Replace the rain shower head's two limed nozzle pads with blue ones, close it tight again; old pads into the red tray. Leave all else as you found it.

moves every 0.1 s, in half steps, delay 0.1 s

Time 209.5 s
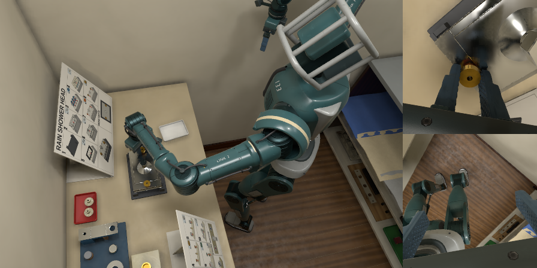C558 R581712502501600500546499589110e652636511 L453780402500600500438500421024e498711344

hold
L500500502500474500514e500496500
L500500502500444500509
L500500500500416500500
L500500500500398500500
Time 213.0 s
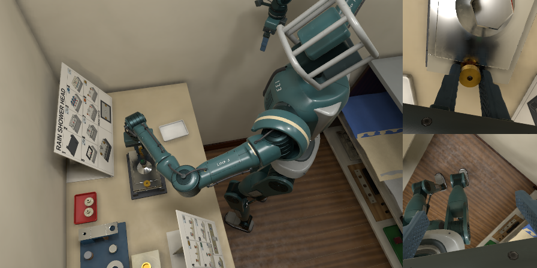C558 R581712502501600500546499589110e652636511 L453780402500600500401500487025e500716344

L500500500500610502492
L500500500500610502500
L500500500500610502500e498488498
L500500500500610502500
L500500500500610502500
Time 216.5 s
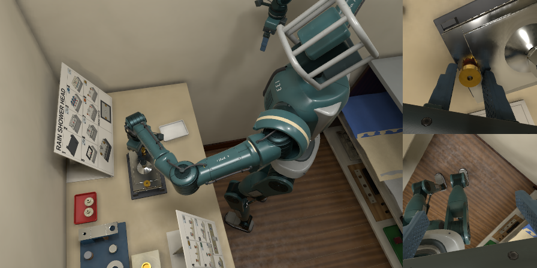C558 R581712502501600500546499589110e652636511 L453780402500600500460500408033e498710344

L500500500500390500500e500500500
L500500500500388500500
L500500500500388500500
L500502500500390498500
L500500500502390498500e500498498
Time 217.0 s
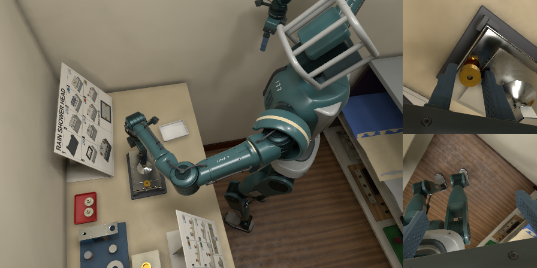C558 R581712502500600500546499589110e652635511 L453780402500600500555500416033e499711344

L500500500502390500500
L500498500500390500500
L502500500500390498500
L500500500500388498500
L500502500500388498500e500502502
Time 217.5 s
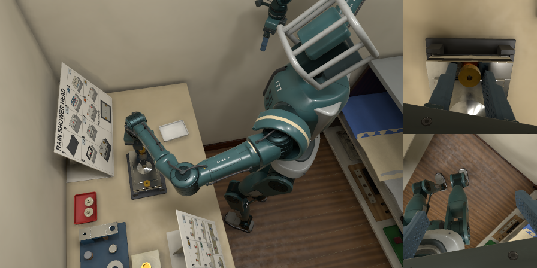C558 R581712502501600500546499589110e652636511 L453780402500600500599500511033e499712344

L500500500500390500500
L500498500500390500500
L500500500500390498500
L500500500502388498500e500502500
L500502500500388500500
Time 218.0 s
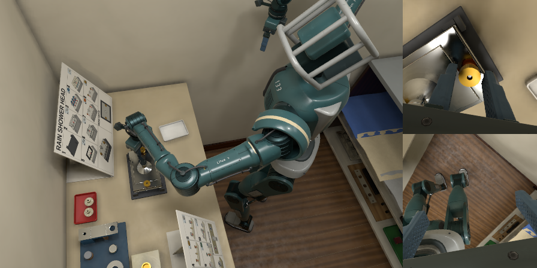C558 R581712502500600500546499589110e652635511 L453780402500600500544500590033e499714344

L500500500500390500500
L500500500500390498500
L500500500502390498500e500500498
L500500500500390500500
L500500500500390500500
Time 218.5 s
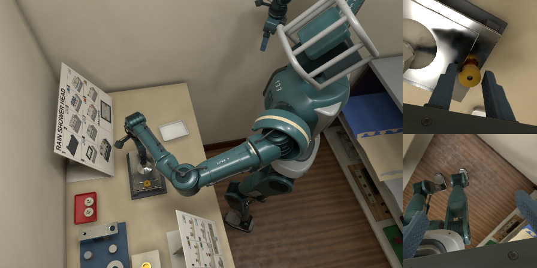C558 R581712502501600500546499589110e652636511 L453780402500600500448500585033e499714344

L500500500500388500500
L500500500500388500500
L502500500500392498500
L500500500502408500500e500500498
L500500500500432500485
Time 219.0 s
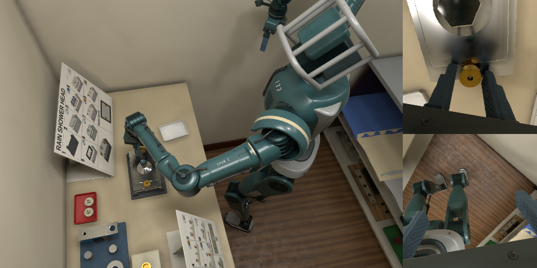C558 R581712502501600500546499589110e652636511 L453780402500600500401500512033e500716344

L500500500500486500500
L500500500500540500500
L500500500500580500500
L500500500500600500500
L500500500500610502492e498490498
